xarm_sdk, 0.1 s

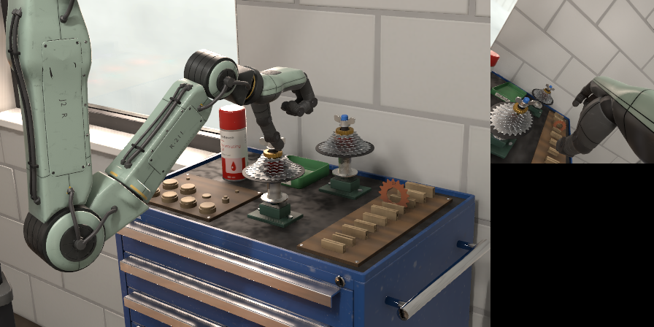R 522 129 235, 46 16 -87, 82 29 49, 53, tips 19 7 149, 19 105 150, 8 52 90, -13 48 80. Base. Camera -190 -1109 656, 42 85 -33, 89 -46 -5
arm.set_servo_cartesian([521.7, 128.8, 234.6, 150.6, 0.1, 109.2])
arm.set_gripper_position(392)
arm.move_thumb(19.3, 6.7, 148.6)
arm.move_index(19.3, 105.5, 150.0)
arm.move_middle(8.3, 52.5, 90.0)
arm.move_ring(-13.3, 48.3, 79.6)
base.move(0.0, 0.0, 0.0)

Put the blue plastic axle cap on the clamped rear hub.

arm.set_servo_cartesian([521.1, 127.0, 234.4, 150.4, 0.1, 108.4])
arm.set_gripper_position(390)
arm.move_thumb(19.8, 6.6, 148.2)
arm.move_index(19.4, 105.3, 149.8)
arm.move_middle(8.3, 52.5, 90.1)
arm.move_ring(-13.3, 48.5, 79.2)
